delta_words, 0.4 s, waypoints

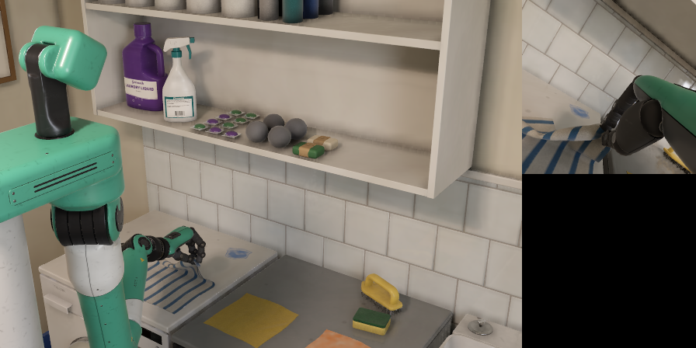R -221 1007 1791, 35 84 41, 54 -54 65, 0, tips 20 49 153, 29 65 155, 4 60 154. Camera 1124, -1 38 93, 100 1 0

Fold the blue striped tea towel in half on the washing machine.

R left 24 down 48 near 52 tipaway 9 cw 2 tipright 8t507538482i499475487m503489494
